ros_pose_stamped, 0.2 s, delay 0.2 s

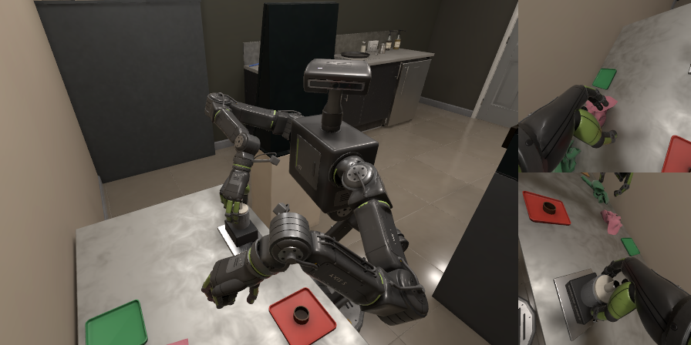R 363 52 931, 0 -1 -100, 68 74 -1, 63, tips 15 8 124, 24 86 126, 6 86 126, -10 40 66, -22 39 60. L 470 385 999, 0 0 -100, -88 47 0, 50, tips 16 -14 124, 24 -80 125, 6 -80 125, -10 -40 66, -22 -39 60. Base. Camera 542 741 1523, -29 -80 -53, -94 34 -1
right_pose: {position: {x: 0.3625, y: 0.0518, z: 0.9310}, orientation: {x: 0.363, y: 0.932, z: -0.006, w: 0.004}}
right_gripper: {position: 0.0631}
right_thumb: {thumb_x: 0.0151, thumb_y: 0.0079, thumb_z: 0.1244}
right_index: {index_x: 0.0237, index_y: 0.0858, index_z: 0.1255}
right_middle: {middle_x: 0.0064, middle_y: 0.0862, middle_z: 0.1256}
right_ring: {ring_x: -0.0098, ring_y: 0.0403, ring_z: 0.0662}
right_little: {little_x: -0.0216, little_y: 0.0389, little_z: 0.0595}
left_pose: {position: {x: 0.4702, y: 0.3847, z: 0.9993}, orientation: {x: 0.517, y: -0.856, z: 0.001, w: 0.001}}
left_gripper: {position: 0.0504}
left_thumb: {thumb_x: 0.0156, thumb_y: -0.0143, thumb_z: 0.1243}
left_index: {index_x: 0.0237, index_y: -0.0798, index_z: 0.1250}
left_middle: {middle_x: 0.0059, middle_y: -0.0795, middle_z: 0.1253}
left_ring: {ring_x: -0.0101, ring_y: -0.0398, ring_z: 0.0660}
left_little: {little_x: -0.0218, little_y: -0.0390, little_z: 0.0596}
base: {forward: 0.0000, left: 0.0000, turn_left: 0.000}

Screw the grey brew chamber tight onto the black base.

right_pose: {position: {x: 0.3643, y: 0.0514, z: 0.9306}, orientation: {x: 0.138, y: 0.990, z: 0.000, w: -0.002}}
right_gripper: {position: 0.0530}
right_thumb: {thumb_x: 0.0152, thumb_y: 0.0120, thumb_z: 0.1244}
right_index: {index_x: 0.0237, index_y: 0.0819, index_z: 0.1255}
right_middle: {middle_x: 0.0064, middle_y: 0.0815, middle_z: 0.1251}
right_ring: {ring_x: -0.0099, ring_y: 0.0404, ring_z: 0.0664}
right_little: {little_x: -0.0214, little_y: 0.0389, little_z: 0.0595}
left_pose: {position: {x: 0.4702, y: 0.3853, z: 0.9991}, orientation: {x: 0.517, y: -0.856, z: 0.001, w: 0.001}}
left_gripper: {position: 0.0508}
left_thumb: {thumb_x: 0.0156, thumb_y: -0.0142, thumb_z: 0.1243}
left_middle: {middle_x: 0.0058, middle_y: -0.0794, middle_z: 0.1253}
left_ring: {ring_x: -0.0102, ring_y: -0.0401, ring_z: 0.0656}
left_little: {little_x: -0.0217, little_y: -0.0398, little_z: 0.0587}
base: {forward: 0.0000, left: -0.0001, turn_left: 0.000}
